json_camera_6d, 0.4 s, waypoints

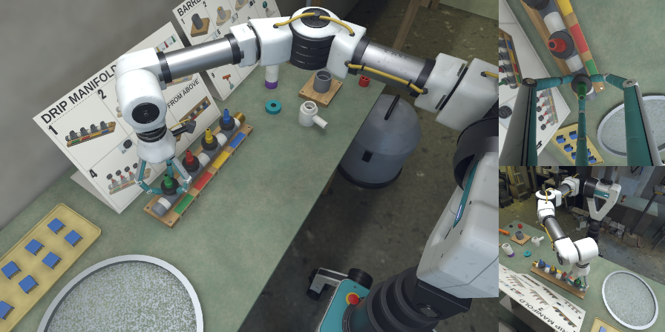R -193 48 878, -1 57 82, 5 82 -57, 37, tips 0 -25 199, 21 12 199, -22 12 199. Base. Camera 827, 1 -57 -82
{"arm": {"position": [-0.193, 0.048, 0.878], "rotation": [0.999, -0.034, 0.032, 0.046, 0.822, -0.568], "gripper": 0.037, "thumb": [0.000, -0.025, 0.199], "index": [0.021, 0.012, 0.199], "middle": [-0.022, 0.012, 0.199]}, "base": [0.000, 0.000, 0.000]}

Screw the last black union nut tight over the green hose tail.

{"arm": {"position": [-0.194, 0.047, 0.878], "rotation": [0.622, 0.647, -0.441, -0.783, 0.508, -0.359], "gripper": 0.022, "thumb": [0.000, -0.013, 0.196], "index": [0.003, 0.005, 0.193], "middle": [-0.004, 0.001, 0.193]}, "base": [0.000, 0.000, 0.000]}
